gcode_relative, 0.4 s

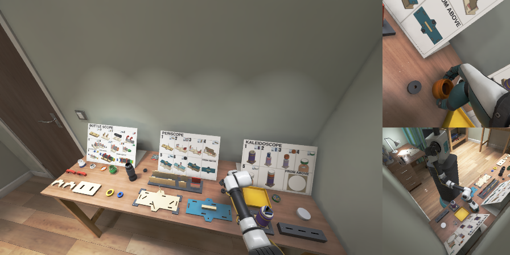R 527 -369 824, -1 -18 -98, 100 -9 0, 52, tips 15 11 125, 24 78 126, 6 77 126, -10 40 66, -21 39 60. Base. Camera 80 -20 1573, 83 -15 -54, -18 -98 0

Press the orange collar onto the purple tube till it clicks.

G91 G1 X-1.3 Y-1.0 Z20.4 A0.0 B0.0 C-0.3 S33.1
M100 (thumb) 0.5 15.5 -2.5
M100 (index) -0.9 -7.4 -1.4
M100 (middle) -0.2 -6.8 -2.2
M100 (ring) 0.0 0.0 -2.0
M100 (little) -0.2 0.1 -2.1
